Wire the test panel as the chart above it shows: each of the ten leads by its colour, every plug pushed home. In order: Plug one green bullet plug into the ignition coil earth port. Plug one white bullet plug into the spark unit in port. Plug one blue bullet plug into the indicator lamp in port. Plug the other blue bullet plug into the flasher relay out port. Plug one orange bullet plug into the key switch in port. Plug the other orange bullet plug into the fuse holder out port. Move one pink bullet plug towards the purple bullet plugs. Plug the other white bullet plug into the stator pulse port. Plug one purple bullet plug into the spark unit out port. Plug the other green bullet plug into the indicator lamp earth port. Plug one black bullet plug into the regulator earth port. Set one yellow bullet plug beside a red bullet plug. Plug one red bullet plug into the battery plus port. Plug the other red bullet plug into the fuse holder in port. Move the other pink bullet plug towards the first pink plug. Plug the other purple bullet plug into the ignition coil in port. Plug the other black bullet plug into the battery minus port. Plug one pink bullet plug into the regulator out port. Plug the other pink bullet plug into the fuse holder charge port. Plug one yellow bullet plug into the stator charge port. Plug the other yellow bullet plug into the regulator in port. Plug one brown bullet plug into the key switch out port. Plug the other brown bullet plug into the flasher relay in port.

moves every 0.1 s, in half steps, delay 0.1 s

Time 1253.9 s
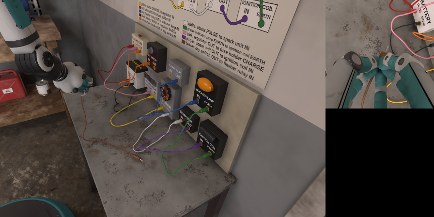C536 R429603423516570570588522458006t500488646i508497644m507508646r495510646l490495646e393461367

R467508526496486501500
R467508526497486501500
R468508529499488502500
R468508531499488502500
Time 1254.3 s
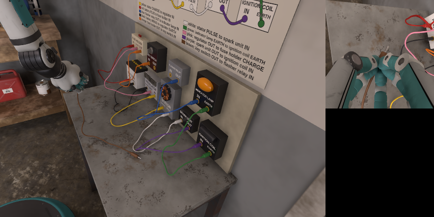C536 R422606429508572569592521467006t500488646i508497644m507508646r495510646l490495646e392462372

R468506529500488500500
R468504529500490500500
R468504529500490500500
R469506527502490501500
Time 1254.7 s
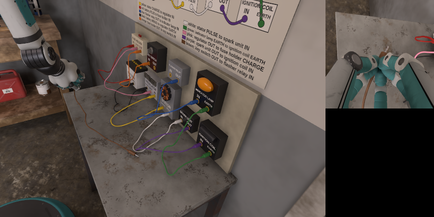C536 R415607436502572569594521474006t500488646i508497644m507508646r495510646l490495646e391464378

R472504526502490501500
R474504525500492500500
R479502518500494500500
R485502512
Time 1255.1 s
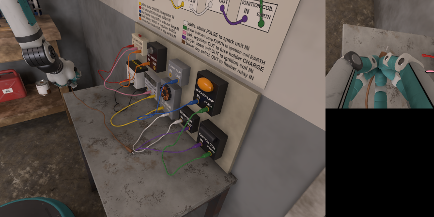C536 R409609443498572569596521481006t500488646i508497644m507508646r495510646l490495646e390465382

R494500504502498501500
hold
hold
hold
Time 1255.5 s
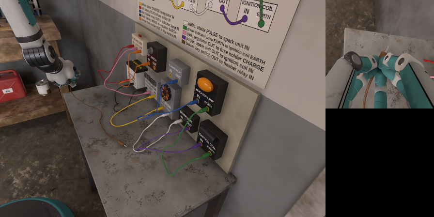C536 R407609444497572570596522482006t500488646i508497644m507508646r495510646l490495646e390465384

hold
hold
R501498496
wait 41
R510494491500504500500
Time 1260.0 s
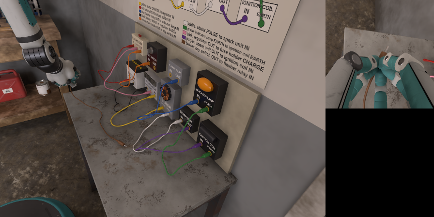C536 R408609444497572570596522482006t500488646i508497644m507508646r495510646l490495646e390465384

R518488485500508500500
R527482478500512500500
R533476474500516500500
R538472471501518498500
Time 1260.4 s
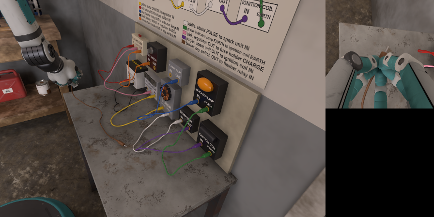C536 R412606440501572570594522475006t500488646i508497644m507508646r495510646l490495646e389464381

R538474471500518500500
R539476474500518500500
R539474474500518500500
R538474471500518500500
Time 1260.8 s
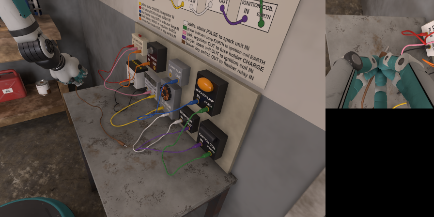C536 R421601435511572569590522463006t500488646i508497644m507508646r495510646l490495646e387460375

R536474471500518500500
R537478473500520500500
R540480476500520500500
R542482479501522503500
